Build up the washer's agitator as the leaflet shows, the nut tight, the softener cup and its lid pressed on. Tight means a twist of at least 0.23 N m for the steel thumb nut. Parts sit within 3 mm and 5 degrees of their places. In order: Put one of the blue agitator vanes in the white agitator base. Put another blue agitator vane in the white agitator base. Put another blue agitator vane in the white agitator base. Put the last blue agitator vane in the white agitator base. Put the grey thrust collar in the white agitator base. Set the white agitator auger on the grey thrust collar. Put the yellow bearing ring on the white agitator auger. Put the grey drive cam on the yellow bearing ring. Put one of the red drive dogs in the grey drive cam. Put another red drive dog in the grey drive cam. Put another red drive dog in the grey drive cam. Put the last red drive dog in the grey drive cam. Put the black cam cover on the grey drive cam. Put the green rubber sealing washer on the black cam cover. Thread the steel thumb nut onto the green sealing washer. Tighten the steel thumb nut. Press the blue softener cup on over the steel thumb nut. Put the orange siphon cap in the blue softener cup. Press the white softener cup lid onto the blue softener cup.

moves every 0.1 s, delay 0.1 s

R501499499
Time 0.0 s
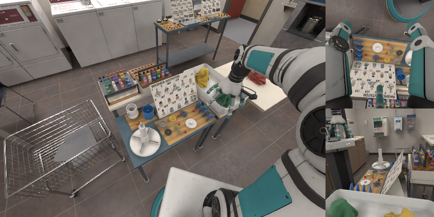C552 R574623359500600500404500528158t500410647i585472647m553573647r447573647l415472647e555530264

B501500503
B502499510
B503498520
B505497531
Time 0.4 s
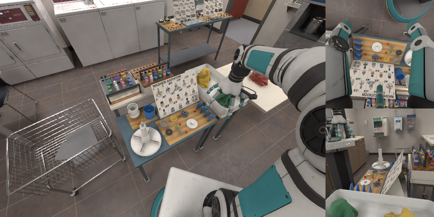C552 R575623360500600500404500528158t500410647i585472647m553573647r447573647l415472647e555530264

B507497540
B509496548
B511495556
B512495564
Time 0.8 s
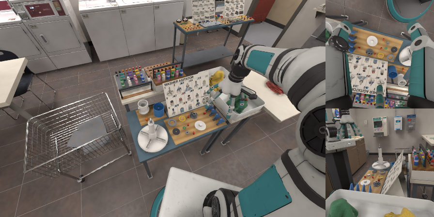C552 R575623360500600500404500528158t500410647i585472647m553573647r447573647l415472647e555530265

B512495569
B513494573
R500499498 B514494576
B514494578
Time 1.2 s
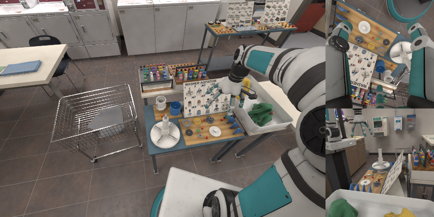C552 R575623360500600500404500528158t500410647i585472647m553573647r447573647l415472647e555530264

B514494578
B514494577
B514494574
B513494570
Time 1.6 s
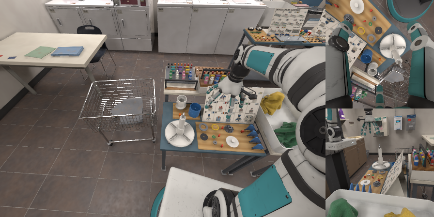C552 R574623359500600500404500528158t500410647i585472647m553573647r447573647l415472647e555530264

B512494565
B510495559
B509496552
B508497544
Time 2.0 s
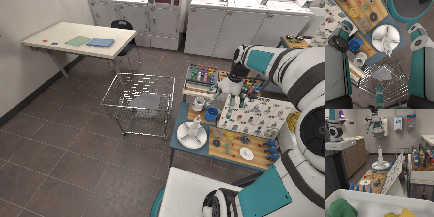C552 R574623359500600499404500528158t500410647i585472647m553573647r447573647l415472647e555530264

B506497534
B504498524
B503499514
hold
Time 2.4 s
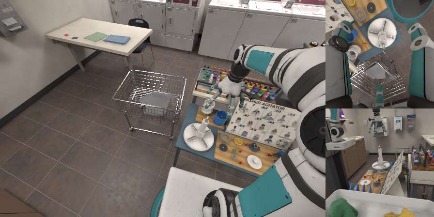C552 R574623359500600500404500528158t500410647i585472647m553573647r447573647l415472647e555530264

hold
hold
R510505492t500501500i499500500l501500500
R520513485500501501500t500504500i496501500m498497500r502497500l504501500
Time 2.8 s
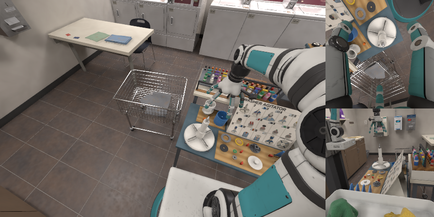C552 R576624358500600500404500528158t500410647i585472647m553573647r447573647l415472647e555530264

R529519479t500507500i493502500m495494500r505494500l507502500
R535523476501501501500t500509500i491503500m494492500r506492500l509503500
R538525474501501502500t500510500i491503500m494492500r506492500l509503500
R539525474t500508500i490503500m494492500r506492500l510503500
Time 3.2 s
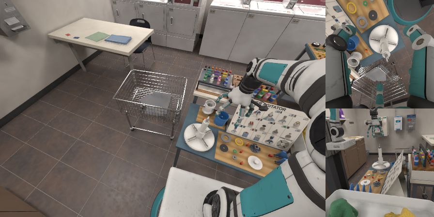C552 R588633350498600500404498529145t500419647i576475647m547565647r453565647l424475647e557530263

R539525475501501501500t500506500i490503500m494491500r506491500l510503500
R538524476501501501500t500505500i490504500m494491500r506491500l510504500
R538523476500501501500t500506500i490504500m494491500r506491500l510504500
R537523475500501501500t500507500i490504500m494491500r506491500l510504500
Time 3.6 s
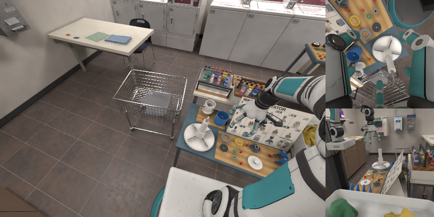C552 R605644340495600502405495531121t500428647i564479647m540554647r460554647l436479647e561530264

R537523474t500508500i490503500m493491500r507491500l511503500
R537523474501501500500t500508500i489503500m493491500r507491500l511503500
R538524474501501501500t500508500i489503500m493491500r507491500l511503500
R538524474500501501500t500509500i489504500m493491500r507491500l511504500
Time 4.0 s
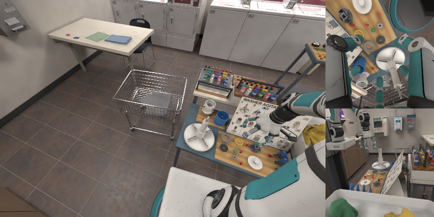C552 R622655329493600503405492532097t500438647i552483647m532544647r468544647l449483647e569532267

R538524475500501500500t500509500i489504500m493491500r507491500l511504500
R538525475500501500500t500509500i489504500m493491500r507491500l511504500
R539524475500501501500t500510500i489504500m493490500r507490500l511504500
R540522476501501501500t500510500i489503500m493490500r507490500l511503500
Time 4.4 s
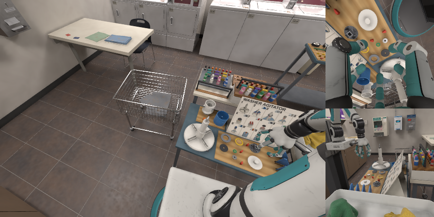C552 R639667318491600503406490533072t500449647i539488647m524533647r476533647l462488647e581537270

R539522475t500511499i494502499m497495499r503495499l506502499
R537523474500501500500t500511499i494502499m497495499r503495499l506502499
R536523475500501501500t500511500
R537523476500501501500t500503500i498500500m499499500r501499500l502500500
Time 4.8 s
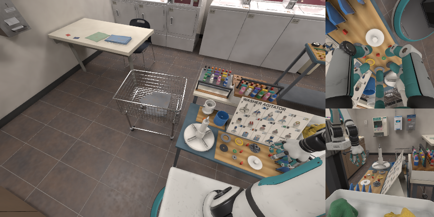C552 R656677307488599504407488534050t500463646i530491646m518525646r482525646l471491646e595544271

R537524475500501500500t500506498i488504496m493490496r507490496l512504496
R537525474500501500500t500502500i499500500m499500500r501500500l501500500
R536525475501501500500t500504501m501501501r500501501
R535524476501501500500t500502500i499500500m499499500r501499500l501500500
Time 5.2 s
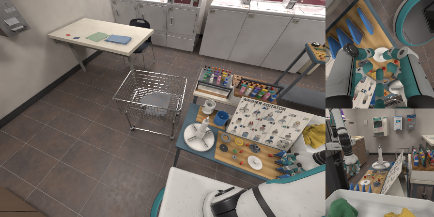C552 R673689296486599505408486535039t500469646i524492645m515521645r485521645l476492645e610555269

R530520480500501500500t500510496i487504494m492488494r508488494l513504494
R523516485500501500500t500501500i502499501m501501501r499501501l498499501
R514512491r496505502
R505510495
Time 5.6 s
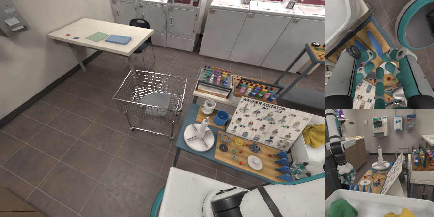C552 R686698288485599506408484537035t500473646i524492645m515520646r486520645l477492645e622568266

R500506498i504499501l496499501
R500501500500500500500m501502500
hold
hold
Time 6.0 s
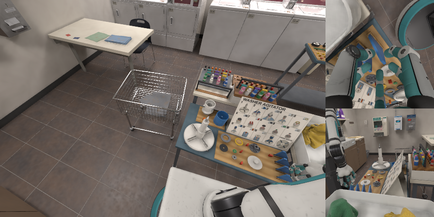C552 R686700288485599506408484537041t500471647i528491646m517523647r483523646l473491646e623569266

hold
hold
R498498500
R498497500
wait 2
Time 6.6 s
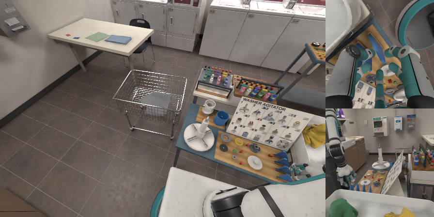C552 R686700288485599506408484537041t500471647i528491646m517524647r483523646l473491646e623569266

R499499499
hold
R498504500
R498513502
R499521502
R499524500
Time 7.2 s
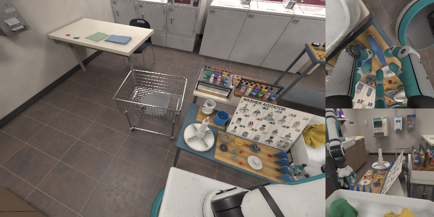C552 R686704288485599506408484537041t500471647i528491646m517524647r483523646l473491646e625572266

R498520499
R499513499500501499500
R499507499
hold
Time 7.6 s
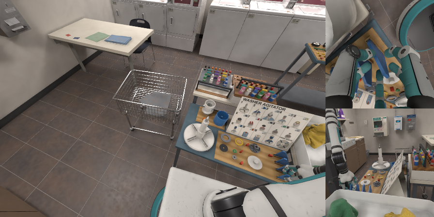C552 R686712288485599506409484537041t500471647i528491646m517524647r483523646l473491646e627576267

hold
Rt500502500i499501500m499499500r501499500l501501500
Rt500505500i496502500m497496500r503497500l504502500
Rt500505500
Rt500505500i495501500m497496500r503496500l505501500
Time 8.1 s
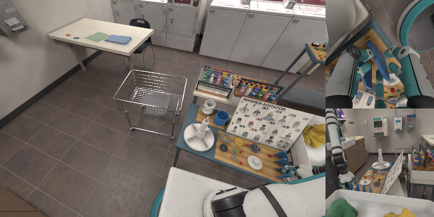C552 R686712288486599506409485537036t500475647i526492647m516522647r485522646l475492647e627576267

Rt500505500i495501500m497496500r502496500l505501500
Rt500505500i495501500m497496500r502496500l505501500
Rt500505500i495502500m497496500r503496500l505502500
Rt500505500i495502500m497496500r503496500l505502500
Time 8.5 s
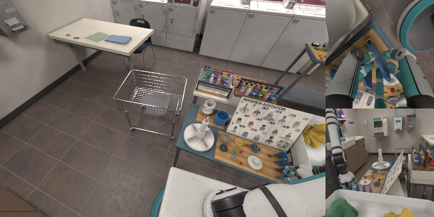C552 R686712288486599506409485537026t500480647i521493647m513518647r487518646l479493647e627576267

Rt500505500i495502500m497496500r503496500l505502500
Ri495502500m497495500r503496500l505502500
Rt500499500i495502500m499500500r500500499l505502500
Ri494502500m500500499r500501499l506502500
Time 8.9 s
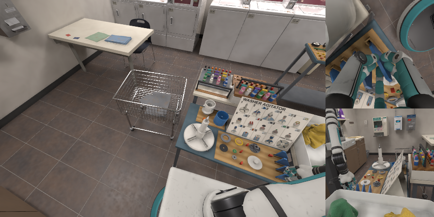C552 R686712288486599506409485537018t500485647i515495647m511514648r489514647l485495647e627576267

Ri494502499l506502499
Ri494502499l506502499
Rt500502499i497501499m498498499r501499500l503501499
Rt500505497i493502495m495494496r504495497l507502495
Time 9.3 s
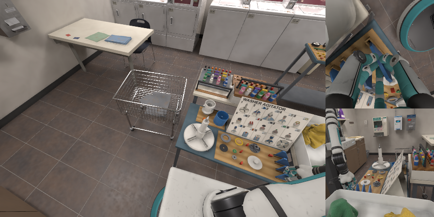C552 R686712288486599506409485537020t500483647i510497648m511514647r488515647l490497648e627576267

R498495500t500508496i489503493m492490494r507491495l512503493
R498486500t500508496i487503491m492490493r508490493l514504491
R494477503m492491494
R483474509500499500500t500504498i488504492r507494495
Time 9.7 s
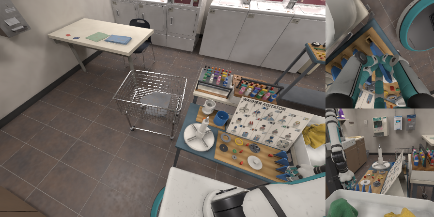C552 R685709288486599506409485537011t500489644i509497646m510511645r490511645l490498647e626575267

R472475516i488504493
R463478523500498500500
R458480527500497500500
R457482529500497500500
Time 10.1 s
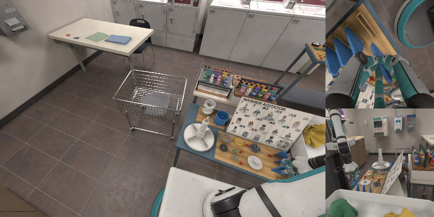C552 R670697298486599505407485535010t500490644i509497646m510510645r490511645l490498647e614560271

R457484530500496500500t500502499m492493494
R457489532500495500500i488504492r507495496
R458493533501494500500
R458497533501493500500
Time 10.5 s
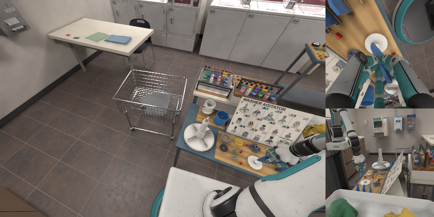C552 R653693311487599504405486529010t500490644i509497646m510510645r490511645l490498647e606553276

R458499534500493500500
R459501534500493500500m491494495
R460502534501492500500
R461503534501490500500r508495496
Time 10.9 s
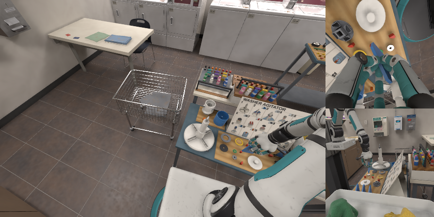C552 R635693326487599502403487518010t500490644i509497646m509511645r490511645l490498647e597550284

R461503534500490499500m491493494
R460503534500489499500
R459502533501488500500
R458503532501488500500l514503491
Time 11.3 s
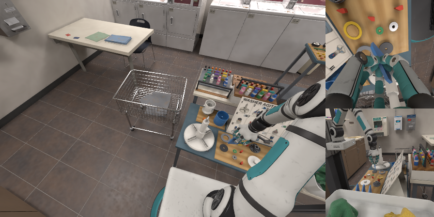C552 R615695343488599500401488499010t500490644i509498646m509511645r490511645l490498647e586551294

R458504533500487500500r508496495
R458505534500486500500
R459505533501486500500
R460504531501486500500r508496496
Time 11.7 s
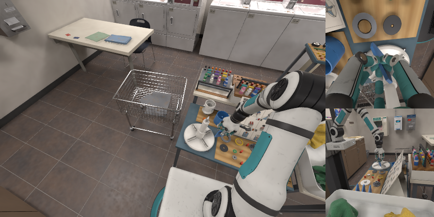C552 R597697359490599497403489478010t500490644i509498646m509511645r490511645l490498647e577554304

R464503527500486500500m491494494
R472503520500489500500
R482504512500493501500
R493507505501496501500
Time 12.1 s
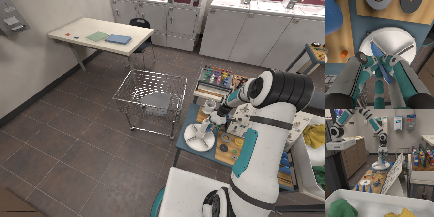C552 R585699368491599495408489463010t500490644i509498646m509511645r490511645l490498647e572557309

R500509500t500501500
Ri487504492
R501500499r509496496
R500499499
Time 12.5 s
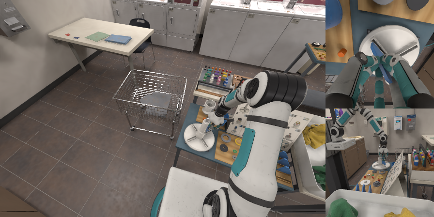C552 R583702368490599495409489461011t500489644i509498646m509511645r490512645l490498647e571559311

hold
hold
hold
R502499498
hold
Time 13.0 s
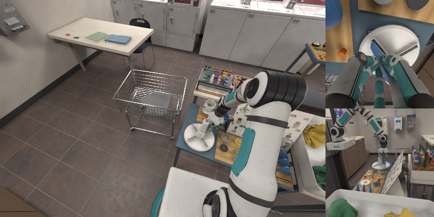C552 R584702368490599496409489461010t500489644i509498646m510511645r490512645l490498647e571559311

Rm490494495
Rl515503491
hold
Rm490494494
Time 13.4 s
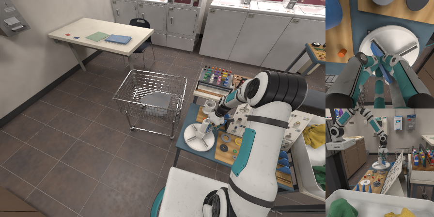C552 R584702368490599496409489461010t500489644i509498646m509511646r490512645l490498647e571559311

R501501499
R501504499499501500500
R501505499
R501505499
R501505498
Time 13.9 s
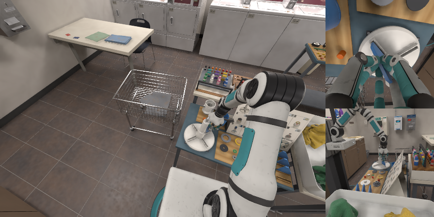C552 R584704368490599495408489462010t500489644i509498646m509511646r490512645l490498647e572561312

R500504498
R500504499
R501504499
R501505499r509497496
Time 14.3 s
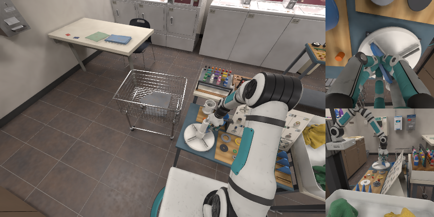C552 R584706368490599495408489462010t500489644i509498646m509511646r490512645l490498647e572562313

R500505499
hold
R501499499
Rm489494494
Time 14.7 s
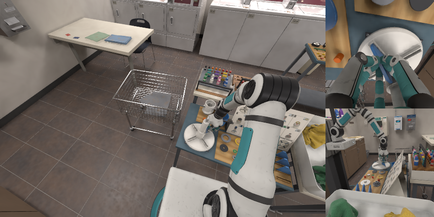C552 R584708368490599495408489462011t500490644i509498646m509511646r490512645l490498647e572563314

hold
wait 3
R500499499t500500499i491503495m493496496r506497497l510502494
Rt500500499i498501499m498499499r502499499l502500499
Rt500499500i501500500m500501500r500501500l499500500
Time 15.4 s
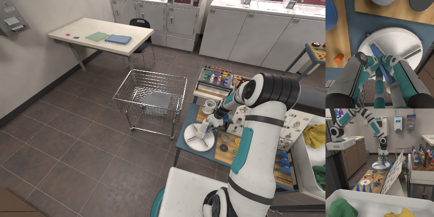C552 R584708368490599495408489462011t500489644i510498647m510511646r490512645l490498647e572563314

Rm500501500r500501500
Rt500499501m500501500r500501500
Rt500498500i501500499l499499499
Rt500496500i503499499m502503499r498503499l497498499
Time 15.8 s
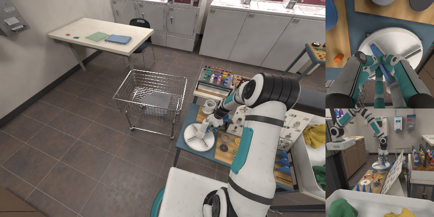C552 R584708368490599495408489462015t500488644i512498647m511513646r489513646l488498647e572563314

Rt500491501i509496500m504507499r496508500l490496499
Rt500488502i513495500m506511500r494511500l487495500
Rm504507501r496508501
Rt500495501i506497501m501503501r498503501l494497501
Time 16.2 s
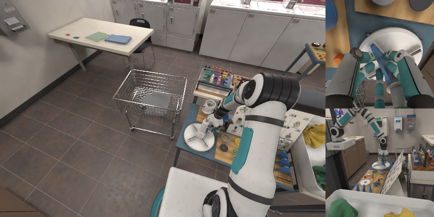C552 R584708368490599495408489462033t500478646i521494646m515520646r484521645l479494646e572563314

Rr500500501
R500496499r501498500
R500485499t500499500r501498500
R501477498t500496500i503499500m501502500r499501500l497499500
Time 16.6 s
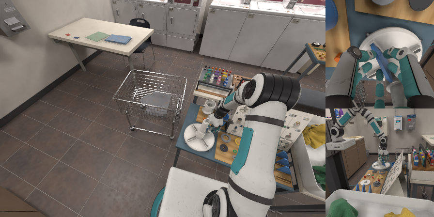C552 R584705368490599495408489462037t500474646i525492647m516522646r484522646l475492646e572561312

R504477497
R511482494500502500500
R524488488500505501500
R536491482500508501500
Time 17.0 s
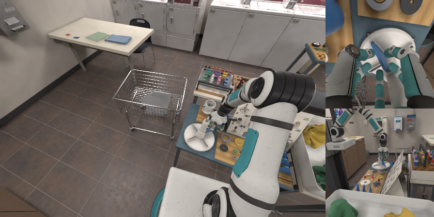C552 R590697365490599495407489465042t500471646i527491647m517523646r483523646l473491646e574556307

R545492478500510500500
R549493476500510500500
R550492476500510500500
R550491476500510500500
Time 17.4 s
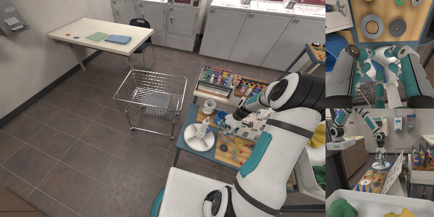C552 R608695357488599497403488478042t500471646i527491647m517523646r483524646l472491647e581555302

R549492474500510500500
R547494473500510500500
R545495471500509500500
R543496468500509500500
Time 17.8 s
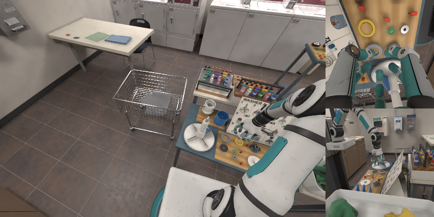C552 R629692346487599499401487493042t500471646i527491647m517523646r483524646l472491647e591554295

R542498465500509500500
R542500464500509500500
R542502464500509500500
R541503464500509500500
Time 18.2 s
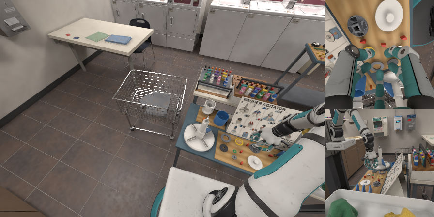C552 R648691331486599502401486507042t500471646i527491647m517523646r483524646l472491647e600555287

R541504465499509500500
R540505466499509500500
R541505467500509500500
R542504468500509500500
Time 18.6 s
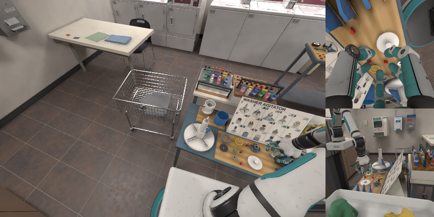C552 R667694315486599503403485521042t500471646i527491647m517523646r483524646l472491647e610560280

R542503469500508500500
R541503472500507500500
R535504477499507500500
R527506483499505500500
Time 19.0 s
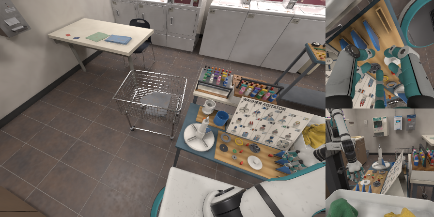C552 R687696302485599505407484534042t500471646i527491647m517523646r483524646l472491647e621570272

R515508490500503500500
R505508495
R501504499
hold
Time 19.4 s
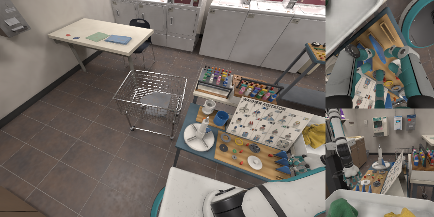C552 R691699299485599505408484537042t500471646i527491647m517523646r483524646l472491647e624574271

R499499500
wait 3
R498498500
hold
hold
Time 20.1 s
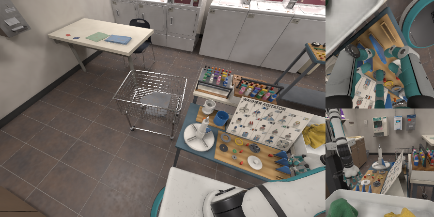C552 R691699299485599505408484537042t500471646i527491647m517523646r483524646l472491647e624574271

R499509499
R499518499
R499522499
R498521499
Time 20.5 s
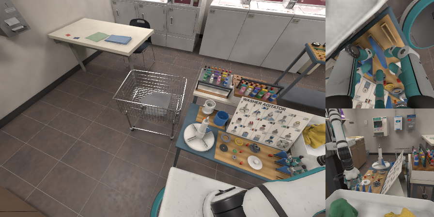C552 R692705299485599505408484537042t500471646i527491647m517523646r483524646l472491647e626577271

R498517500
R499511500
R499505500
hold
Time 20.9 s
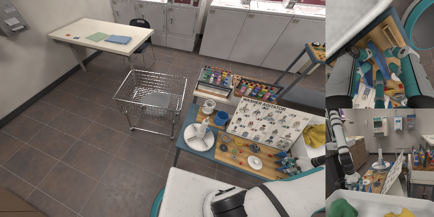C552 R691712299485599505408484537042t500471646i527491647m517523646r483524646l472491647e628582272

R499498500500500499500
Rt500501500i498501500m500499500r501499500l501500500
Rt500504500i495502500m498496500r503496500l505501500
Rt500504500i495502500
